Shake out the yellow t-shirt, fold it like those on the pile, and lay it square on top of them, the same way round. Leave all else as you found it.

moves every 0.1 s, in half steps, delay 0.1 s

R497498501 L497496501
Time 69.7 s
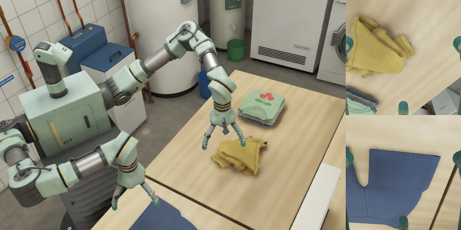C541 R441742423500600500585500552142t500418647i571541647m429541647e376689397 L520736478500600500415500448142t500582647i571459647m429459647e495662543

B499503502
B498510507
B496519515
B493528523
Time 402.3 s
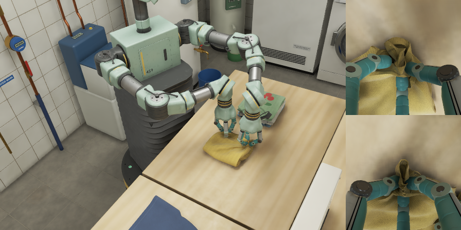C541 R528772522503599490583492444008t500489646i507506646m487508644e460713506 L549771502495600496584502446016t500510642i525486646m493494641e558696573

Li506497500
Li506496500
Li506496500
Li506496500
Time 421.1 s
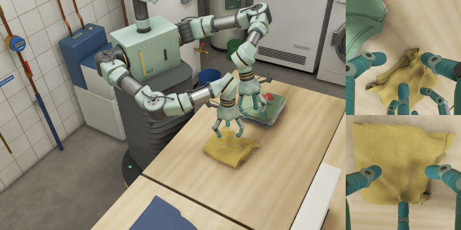C541 R529757507502600498588499548069t500457646i537521646m463521647e459713506 L558745524520594472564466432056t500536646i531482647m469482647e572676604

R499502482501460503500 L492494519489506489500
R498504484501460503500 L493494517491506490500
R498504488501462503500 L494496515491506490500
R499504493502466501500 L494496515491504490500
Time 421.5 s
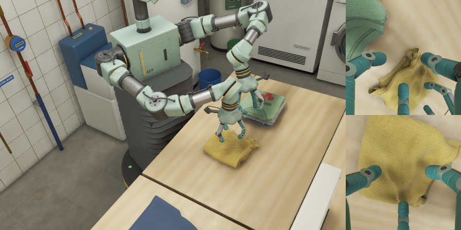C541 R530758504500600500573500568069t500457646i537521646m463521647e460715507 L557744527525590465559457432056t500536646i531482647m469482647e574676608

R499504497500476500500 L493496517491504490500
R498506499 L491494518491506490500
R496510500 L491494518492506493500e503496514
R496512500 L491496516492506493500
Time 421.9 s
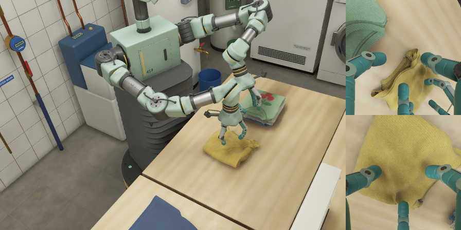C541 R530759503500600500563500578069t500457646i537521646m463521647e461716508 L557744529529586459554450432056t500536646i531482647m469482647e575676611

R496516500 L490496513492504493500
R497518503 L488498513492504493500
R497520503 L487496512492504493500
R497518503 L487496510492504493500
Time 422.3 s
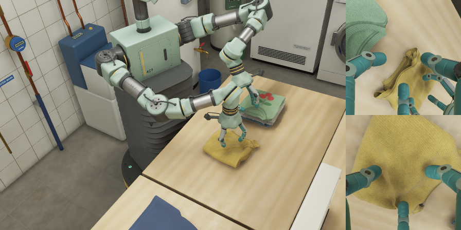C541 R530763503500600500563500577069t500457646i537521646m463521647e461719508 L555744532532583454550444434056t500536646i531482647m469482647e575675614

R497516501 L490496509492504493500
R497516501 L491498507494504493500
R496516500 L491500507494504493500
R495516502 L491500507496502494500
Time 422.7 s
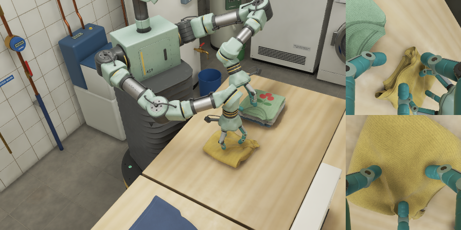C541 R530766503500600500563500577069t500457646i537521646m463521647e461721509 L554743533534580450546439435056t500536646i531482647m469482647e575676615

R497514501 L491500507496502494500
R497510501 L493498506495502496500
R497506501 L494498504497502497500
hold
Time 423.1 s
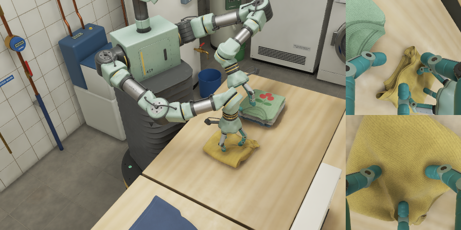C541 R530769503500600500563500577069t500457646i537521646m463521647e461723509 L553744534535577447543436436056t500536646i531482647m469482647e576676615

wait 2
L497496501
hold
R497500501
hold
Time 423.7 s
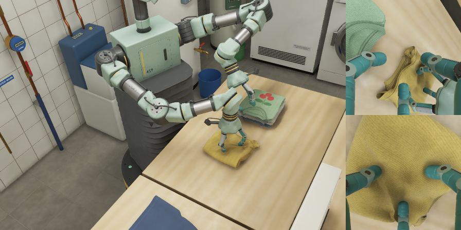C541 R530770503500600500563500577069t500457646i537521646m463521647e461724509 L553744534536577447542436436056t500536646i531482647m469482647e576676615

R497502501
R496502500
hold
R496502500
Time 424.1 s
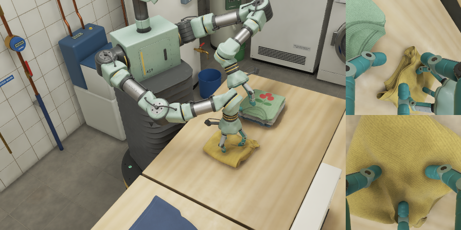C541 R530771503500600500563500577069t500457646i537521646m463521647e461724510 L553744534536577447542436436056t500536646i531482647m469482647e576676615

hold
R497502503
hold
R497500503
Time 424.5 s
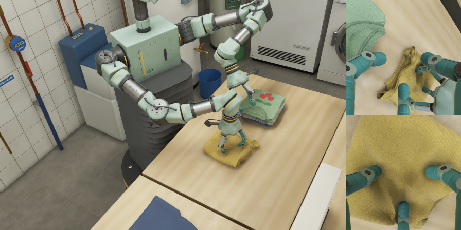C541 R530771503500600500563500577069t500457646i537521646m463521647e460725510 L553744534536577447542436436056t500536646i531482647m469482647e576676615

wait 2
R497498501500498500500
R497500501500494500500
R497500501500488500500
R496500500500484500500
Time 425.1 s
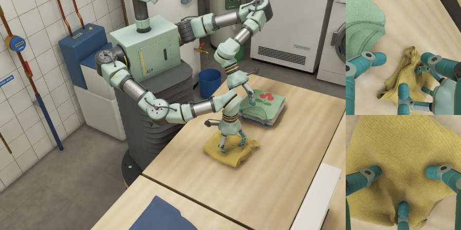C541 R530772503500600500562500578069t500457646i537521646m463521647e461725510 L553744534536577447542436436056t500536646i531482647m469482647e576676615

R496500500500480500500
R495500502500478500500
R495500502500476500500
R495500502500476500500
